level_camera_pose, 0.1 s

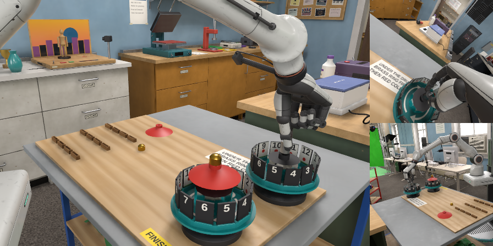R 269 299 711, -2 100 0, 74 2 68, 0, tips 9 51 176, 35 82 178, 10 63 99, -14 59 88, -31 58 79. Base. Camera 465, 1 34 94, 100 -2 0
R567575428498600500574502568000t500500500i500500500m500500500r500500500l500500500 B500500500

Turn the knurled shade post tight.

R567575428498600500574502567000t511506498i493493496m500500499l501500500
